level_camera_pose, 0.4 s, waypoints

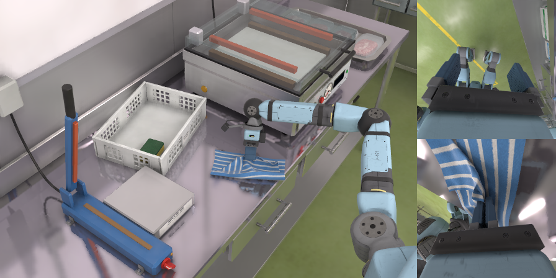R 160 1187 1251, -5 90 -44, 14 44 89, 3. L -30 1041 435, 0 100 0, -15 0 99, 94. Camera 2071, 1 66 75, 100 -1 0
R540797563495590456514544589003 L493760359500600500485500599094

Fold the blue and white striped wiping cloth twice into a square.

R540799564495590456514544589002
